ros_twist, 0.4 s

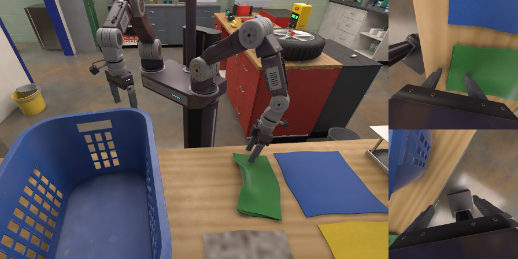R 404 46 1108, 0 0 -100, 0 -100 0, 110. L 138 516 928, 21 -15 -97, 81 58 9, 64. Camera 779 731 1570, -60 -50 -63, -65 76 1

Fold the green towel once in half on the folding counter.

right_twist: {linear: {x: -0.001, y: -0.001, z: 0.000}, angular: {x: 0.00, y: 0.00, z: 0.00}}
right_gripper: {position: 0.110}
left_twist: {linear: {x: 0.007, y: 0.007, z: -0.025}, angular: {x: 0.03, y: -0.02, z: 0.00}}
left_gripper: {position: 0.044}
